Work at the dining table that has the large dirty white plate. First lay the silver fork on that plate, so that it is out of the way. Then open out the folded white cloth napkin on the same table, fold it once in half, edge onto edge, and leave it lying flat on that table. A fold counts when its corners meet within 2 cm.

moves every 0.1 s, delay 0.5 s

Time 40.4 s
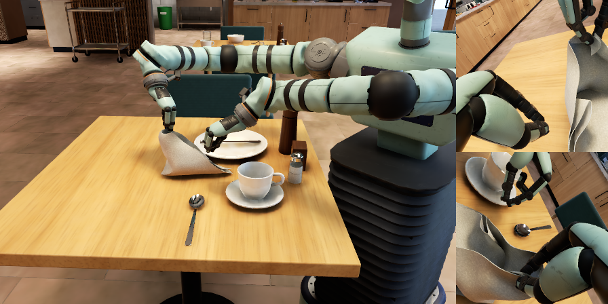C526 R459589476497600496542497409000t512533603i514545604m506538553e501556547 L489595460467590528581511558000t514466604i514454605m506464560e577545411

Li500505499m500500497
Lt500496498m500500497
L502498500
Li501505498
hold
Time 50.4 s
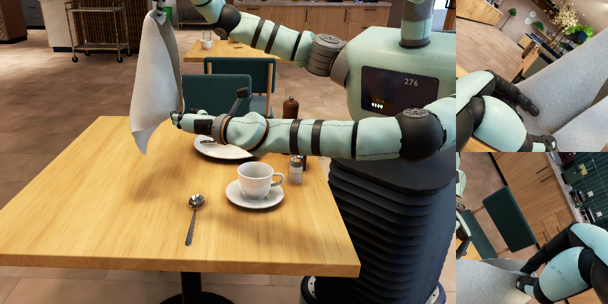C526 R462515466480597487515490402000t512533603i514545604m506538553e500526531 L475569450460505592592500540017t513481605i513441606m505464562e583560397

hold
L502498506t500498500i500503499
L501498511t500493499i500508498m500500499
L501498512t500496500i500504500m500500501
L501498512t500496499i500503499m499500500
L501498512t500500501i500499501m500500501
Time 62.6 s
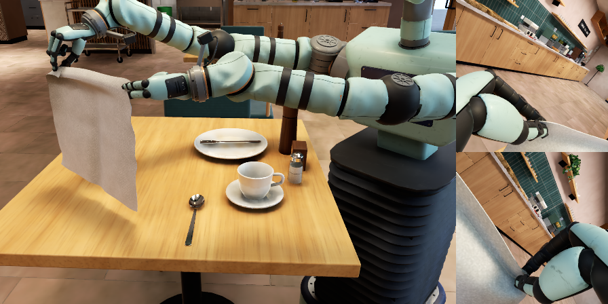C526 R407543450457587478447455428000t513533603i514544604m506538553e495541513 L454544415413517545546500589000t511466605i515458605m505462553e577548410

hold
hold
hold
hold
hold
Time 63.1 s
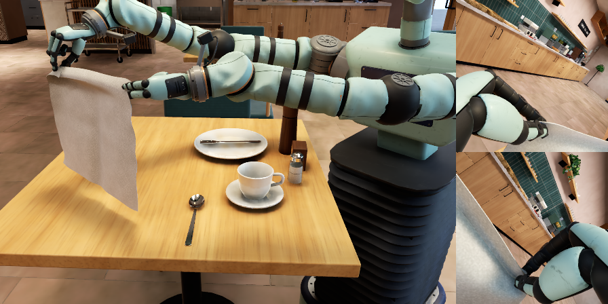C526 R407543450457587478447455428000t513533603i514544604m506538553e495541513 L454544415413517545546500589000t511466605i515458605m505462553e577548410

hold
hold
hold
hold
hold
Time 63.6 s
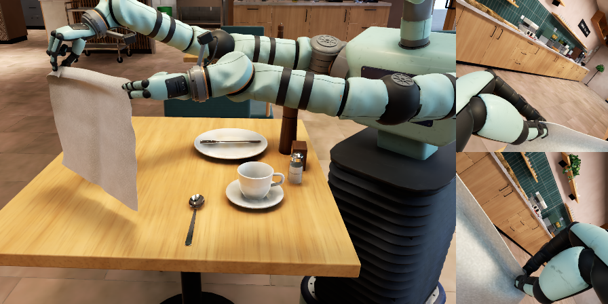C526 R407543450457587478447455428000t513533603i514544604m506538553e495541513 L454544415413517545546500589000t511466605i515458605m505462553e577548410

hold
hold
hold
hold
hold
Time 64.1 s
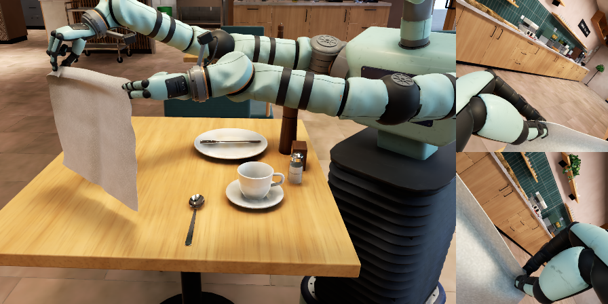C526 R407543450457587478447455428000t513533603i514544604m506538553e495541513 L454544415413517545546500589000t511466605i515459605m505462553e577548410

hold
hold
hold
hold
hold
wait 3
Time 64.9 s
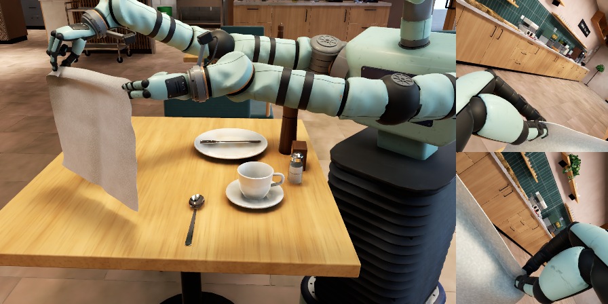C526 R407543450457587478447455428000t513533603i514544604m506538553e495541513 L454544415413518545546500589000t511466605i515459605m505462553e577548410

hold
hold
hold
hold
hold
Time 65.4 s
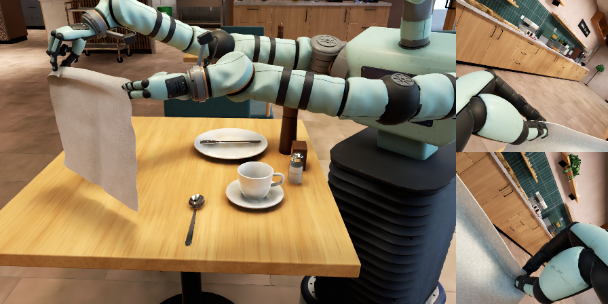C526 R407543450457587478447455428000t513533603i514544604m506538553e495541513 L454544415413518545546500589000t511466605i515459605m505462553e577548410

hold
hold
hold
hold
hold
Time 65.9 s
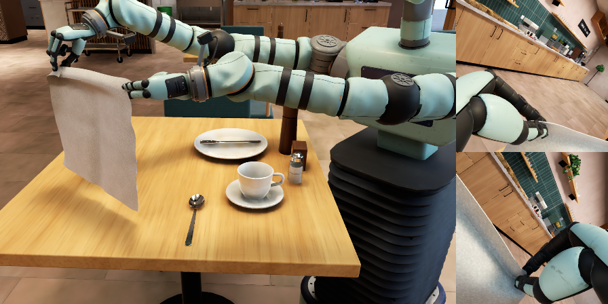C526 R407543450457587478447455428000t513533603i514544604m506538553e495541513 L454544415413518545546500589000t511466605i515459605m505462553e577548410

hold
hold
hold
hold
hold
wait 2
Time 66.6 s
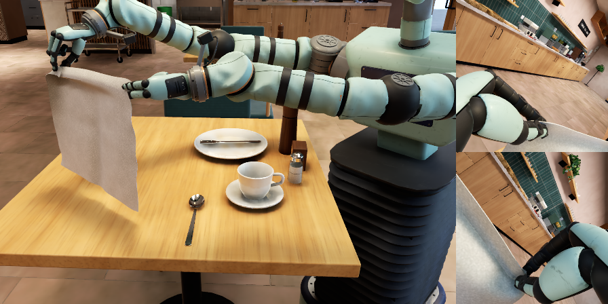C526 R407543450457587478447455428000t513533603i514544604m506538553e495541513 L454544415413518545546500589000t511466605i515459605m505462553e577548410

hold
hold
hold
hold
hold
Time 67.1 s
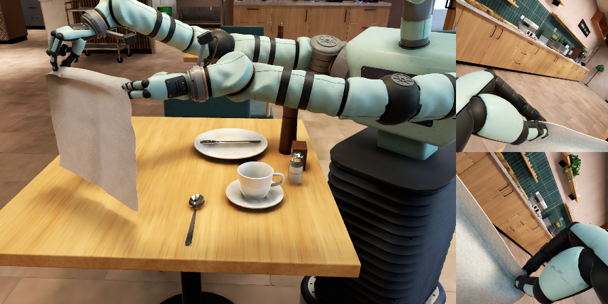C526 R407543450457587478447455428000t513533603i514544604m506538553e495541513 L454544415413518545546500589000t511466605i515459605m505462553e577548410

hold
hold
hold
hold
hold
hold
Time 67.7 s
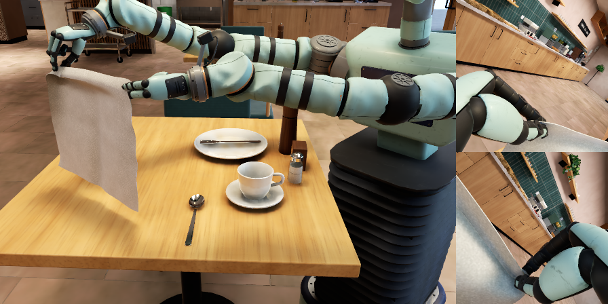C526 R407543450457587478447455428000t513533603i514544604m506538553e495541513 L454544415413518545546500589000t511466605i515459605m505462553e577548410

hold
hold
hold
hold
hold
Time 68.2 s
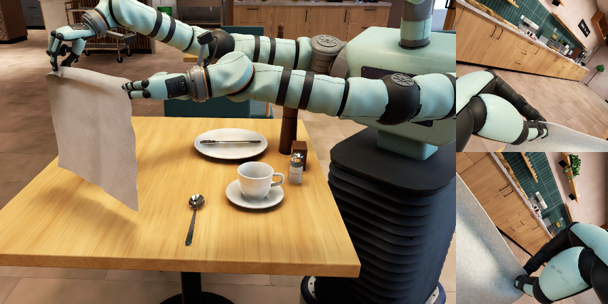C526 R407543450457587478447455428000t513533603i514544604m506538553e495541513 L454544415413518545546500589000t511466605i515459605m505462553e577548410

hold
hold
hold
hold
hold
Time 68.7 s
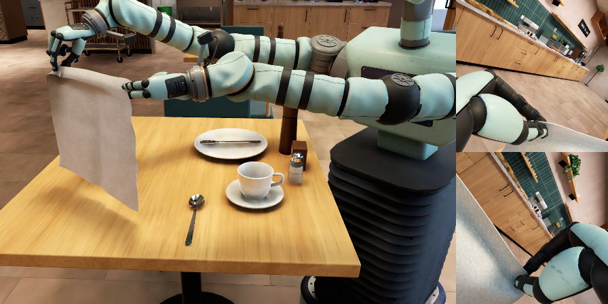C526 R407543450457587478447455428000t514533603i514544604m506538553e495541513 L454544415413518545546500589000t511466605i515459605m505462553e577548410

hold
hold
hold
hold
hold
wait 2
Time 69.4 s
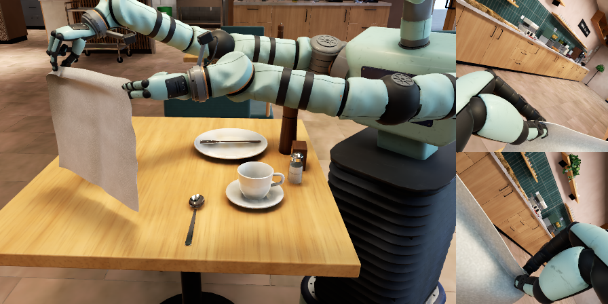C526 R407543450457587478447455428000t514533603i514544604m506538553e495541513 L454544415413517545546500589000t511466605i515459605m505462553e577548410

hold
hold
hold
hold
hold
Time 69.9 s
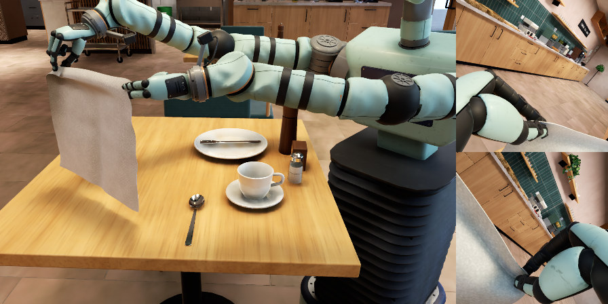C526 R407543450457587478447455428000t514533603i514544604m506538553e495541513 L454544415413518545546500589000t511466605i515459605m505462553e577548410

hold
hold
hold
hold
hold
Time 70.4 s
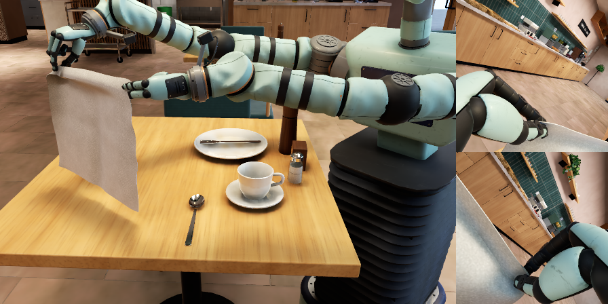C526 R407543450457587478447455428000t514533603i514544604m506538553e495541513 L454544415413518545546500589000t511466605i515459605m505462553e577548410

hold
hold
hold
hold
hold
